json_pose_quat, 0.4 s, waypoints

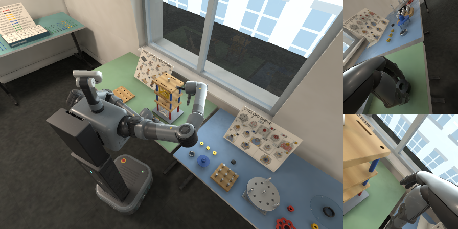R 539 -360 304, 0 0 -100, 100 0 0, 96, tips 17 -13 122, 29 106 123, 6 107 125, -18 107 121. L 332 -210 22, 0 0 -100, -27 96 0, 32, tips 17 -21 123, 26 -70 125, 6 -69 124, -13 -40 65. Base. Camera -325 -618 1207, 57 27 -78, 46 -89 3
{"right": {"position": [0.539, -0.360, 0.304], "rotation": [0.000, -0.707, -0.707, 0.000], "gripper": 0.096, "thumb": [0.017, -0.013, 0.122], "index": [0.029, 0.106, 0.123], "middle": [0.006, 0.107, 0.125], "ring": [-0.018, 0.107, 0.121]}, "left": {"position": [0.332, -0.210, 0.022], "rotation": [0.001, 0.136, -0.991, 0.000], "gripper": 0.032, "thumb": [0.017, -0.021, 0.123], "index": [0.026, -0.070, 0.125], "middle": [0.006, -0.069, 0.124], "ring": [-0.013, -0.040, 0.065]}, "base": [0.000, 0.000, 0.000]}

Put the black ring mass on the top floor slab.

{"left": {"position": [0.331, -0.212, 0.085], "rotation": [0.000, 0.139, -0.990, 0.003], "gripper": 0.017, "thumb": [0.019, -0.045, 0.117], "index": [0.025, -0.057, 0.121], "middle": [0.006, -0.058, 0.120], "ring": [-0.013, -0.040, 0.061]}}
